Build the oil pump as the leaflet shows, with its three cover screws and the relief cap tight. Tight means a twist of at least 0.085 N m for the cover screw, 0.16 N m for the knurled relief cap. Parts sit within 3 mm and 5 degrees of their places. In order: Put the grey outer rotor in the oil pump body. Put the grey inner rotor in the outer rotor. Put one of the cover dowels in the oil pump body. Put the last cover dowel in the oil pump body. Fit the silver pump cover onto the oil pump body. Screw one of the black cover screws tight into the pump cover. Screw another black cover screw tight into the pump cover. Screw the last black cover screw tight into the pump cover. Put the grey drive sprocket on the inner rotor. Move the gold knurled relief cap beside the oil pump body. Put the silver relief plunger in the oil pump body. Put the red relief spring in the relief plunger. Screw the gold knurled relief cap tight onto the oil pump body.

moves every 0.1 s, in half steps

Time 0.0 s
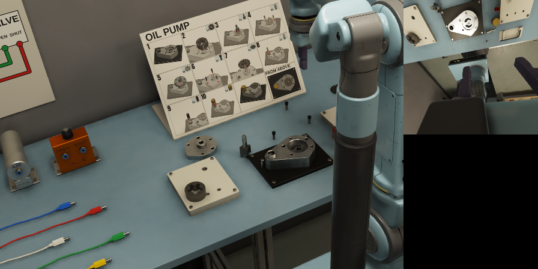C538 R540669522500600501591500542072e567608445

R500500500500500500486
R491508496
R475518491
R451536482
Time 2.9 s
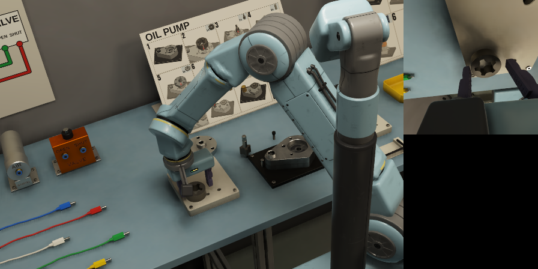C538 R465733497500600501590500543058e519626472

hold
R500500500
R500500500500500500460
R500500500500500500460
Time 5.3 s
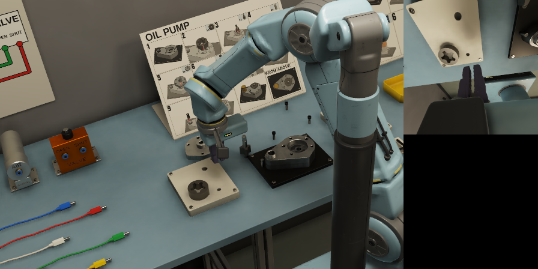C538 R486717507500600501590500543006e538617468

hold
R500500500500500500540
R498488500500500500540
R496472497500500500540
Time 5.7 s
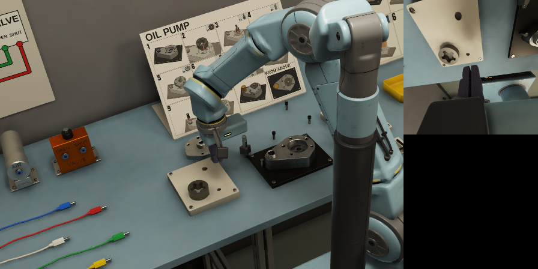C538 R486716507500600501590500543007e538616468

R482468490500500500540
R463478482500500500539
R451490478
R449496478
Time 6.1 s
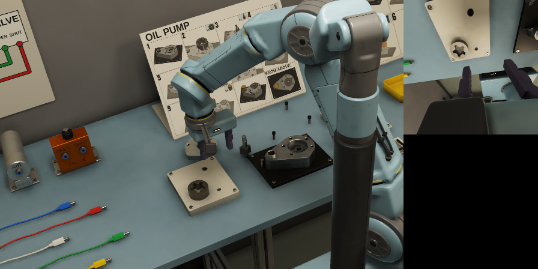C538 R479711503500600501590500543059e537616466

R449500478
R448506475
R457522479
R474546489
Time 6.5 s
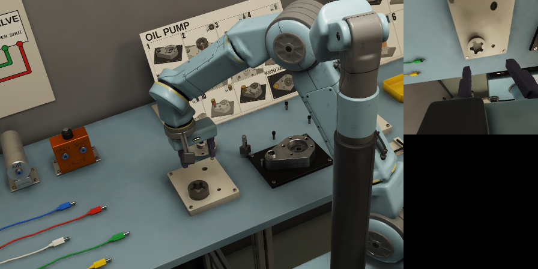C538 R468713498500600501590500543058e530619467

R487560495
R496562497
R500554500
R502540500
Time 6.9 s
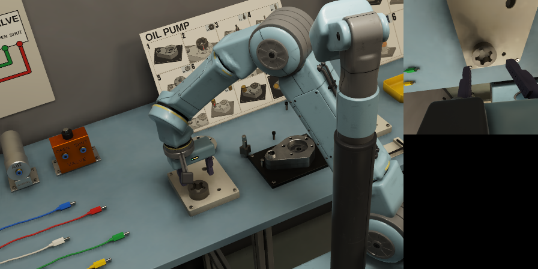C538 R466726498500600501590500543058e523624470

R502522500
hold
hold
hold
hold
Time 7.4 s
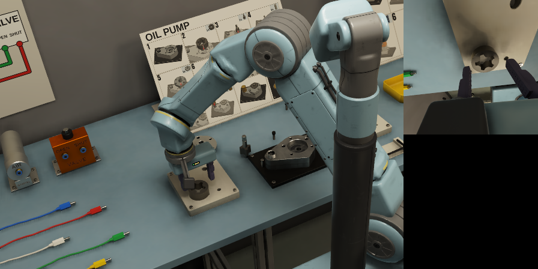C538 R467729498500600501590500543058e522624471

R498510500
R500518500500502500500
R502520500
R502516500
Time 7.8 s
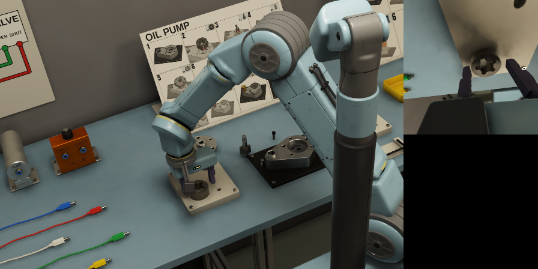C538 R467732498500600501591500542058e520626472

R502510500
hold
hold
R500500500502500500460
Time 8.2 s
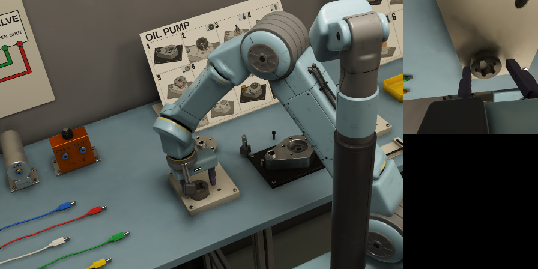C538 R467733498500600501591500542058e520626472

R500500500502500500460
R500500500500500500460
R500500500500500500460
R500500500500500500490
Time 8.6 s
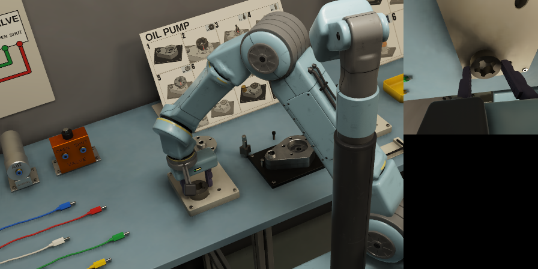C538 R467733498499600502591500542049e520626472

R500500500500500500490
R500500500500500500490
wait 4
R500482500
R500460500
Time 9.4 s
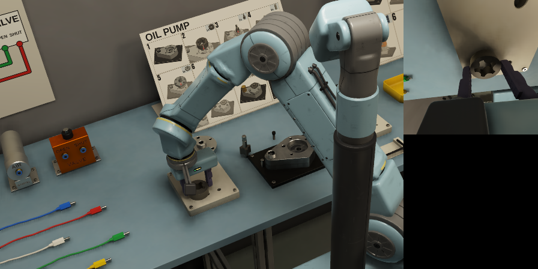C538 R467732498500600501591500542049e521625472

R505438503
R515428507
R539444518
R565468531
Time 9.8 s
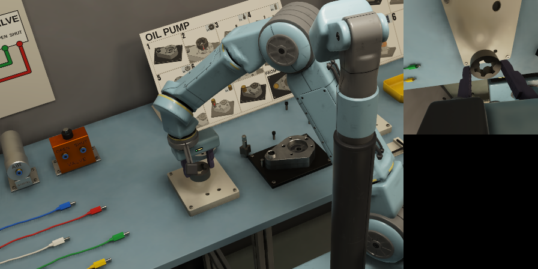C538 R471719500499600502591500542049e529620468

R587488544498498500500
R600496549
R608498552
R606500552500498498500
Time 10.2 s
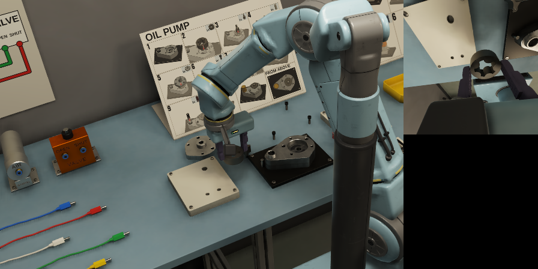C538 R493717510499600501590500543049e541616468

R608500550
R608498550500498500500
R608498552
R602504551
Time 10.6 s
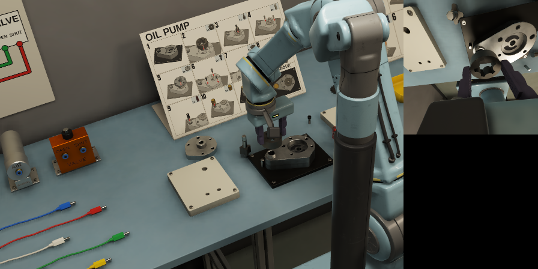C538 R514717520499600501590500545049e551614469

R580524538
R554544525
R528544514
R509530504
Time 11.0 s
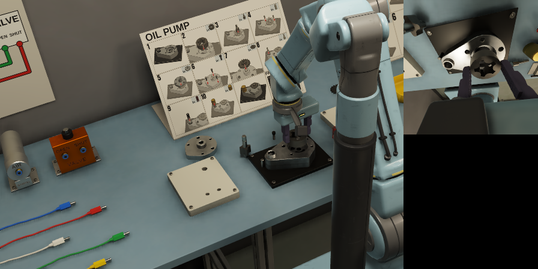C538 R530725527499600500590500545049e553615476

R500514498
hold
hold
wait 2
R500502502502498498500
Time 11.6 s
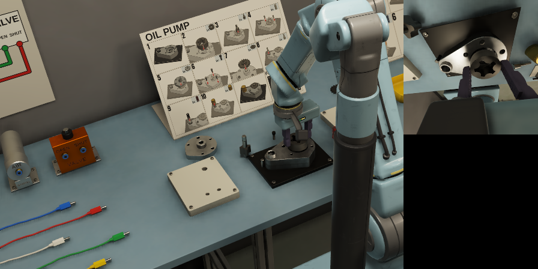C538 R530727527500600501590500544049e552616477

R500506502504496499500
R500510500
R500512500
R500514500
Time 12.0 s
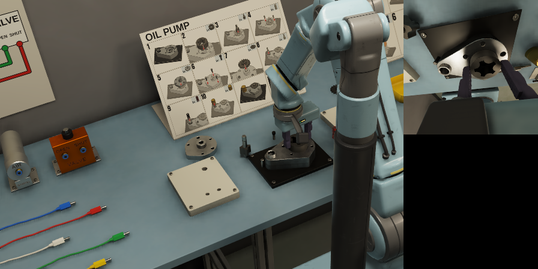C538 R530728527500600503589498546049e552616477

R500518502
R497514504
R497512504
hold
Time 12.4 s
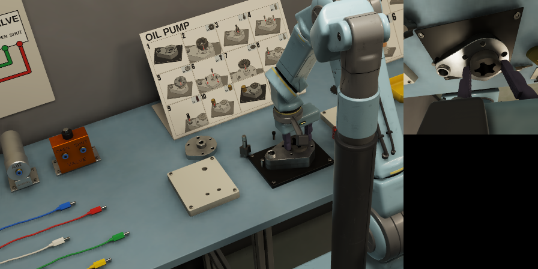C538 R530730527501600503589498545049e551617478

hold
R497502504
R497494504
R497486504
R497480504
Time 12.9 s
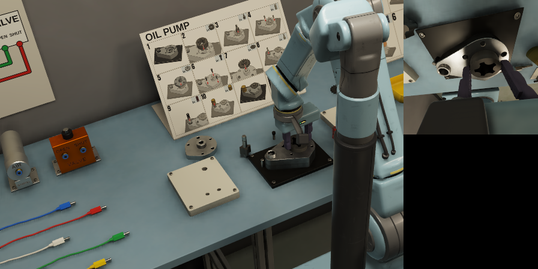C538 R530729527500600502589499546049e552616477

R497484504
hold
hold
hold
hold
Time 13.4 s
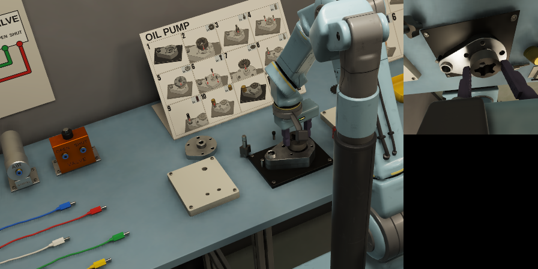C538 R530727527500600502589499546049e552616476

R502500498491500496500
R502500498483500493500
R502500500481500492500
R500498500483500493500
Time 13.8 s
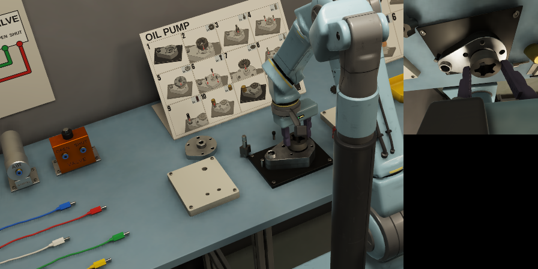C538 R530727527503600494589500546049e551617480

R500500500489500494500
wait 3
R500498500
hold
hold
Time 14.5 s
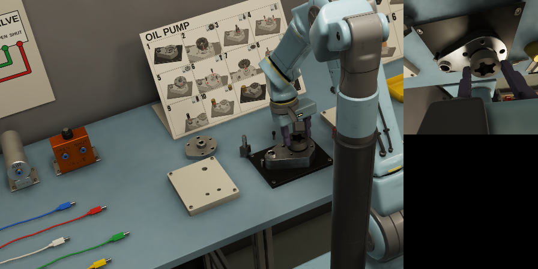C538 R530727527507599488589500546049e550618481

hold
R500504500
R500508500502502500500
R500510500
R500510500
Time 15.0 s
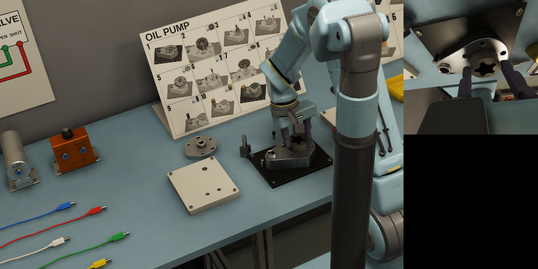C538 R530728527506599489589500545049e550619482

R500514500
R500514500
R500508500
hold
